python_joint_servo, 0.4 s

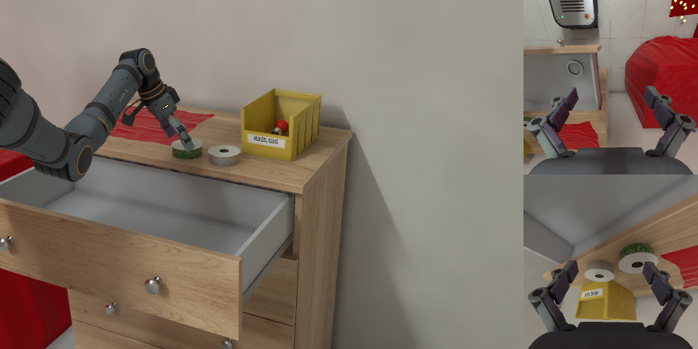R joints 45 -13 69 -27 -95 36, 681 -173 1011, 34 -26 -90, 58 81 -1, 104. L joints 0 136 118 132 -70 21, 402 338 1184, 0 0 -100, 0 100 0, 106. Torso joints 770. Camera -483 -883 1512, 85 35 -40, 39 -92 2
right.servo_j([0.788, -0.232, 1.207, -0.475, -1.656, 0.631])
right.gripper.move(0.104)
left.servo_j([-0.006, 2.366, 2.063, 2.299, -1.220, 0.360])
left.gripper.move(0.106)
torso.move(0.770)

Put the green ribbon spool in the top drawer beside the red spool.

right.servo_j([0.934, -0.231, 0.957, -0.395, -1.523, 0.564])
left.servo_j([-0.005, 2.366, 2.063, 2.300, -1.221, 0.360])
